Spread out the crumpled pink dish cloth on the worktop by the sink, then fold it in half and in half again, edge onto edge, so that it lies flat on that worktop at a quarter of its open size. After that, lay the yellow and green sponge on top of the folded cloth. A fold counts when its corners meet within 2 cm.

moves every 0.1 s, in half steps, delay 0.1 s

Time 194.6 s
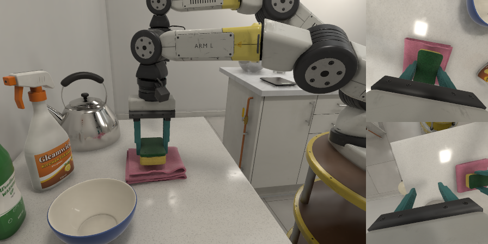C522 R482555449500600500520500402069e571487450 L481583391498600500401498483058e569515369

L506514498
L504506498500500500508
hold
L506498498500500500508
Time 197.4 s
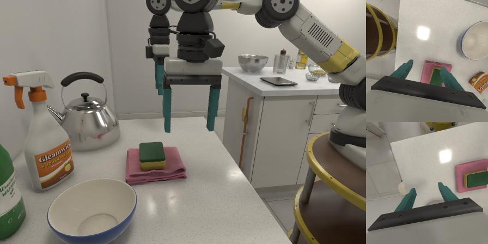C522 R482555449500600500520500402069e571488450 L508554369498600500401498483085e595475347

L543474465
L525484479
L512494490
L506498498
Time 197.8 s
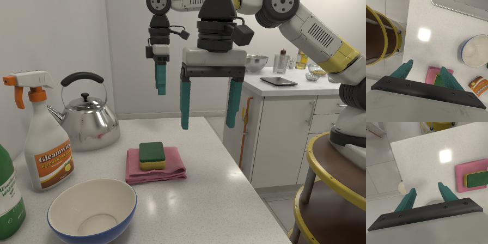C522 R482555449500600500520500402069e571488450 L514550364498600500401499483085e601470344

hold
hold
hold
hold
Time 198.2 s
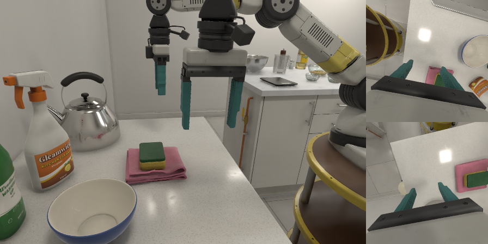C522 R482555449500600500520500402069e571487450 L514550364499600500401499483085e601470344

hold
hold
hold
hold
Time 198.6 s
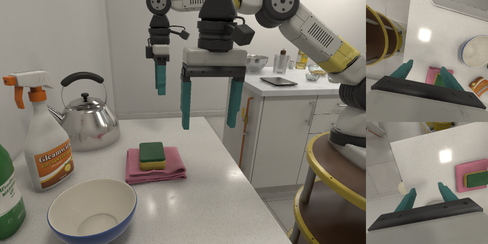C522 R482555449500600500520500402069e571487450 L514550364499600500401499483085e601470344

done
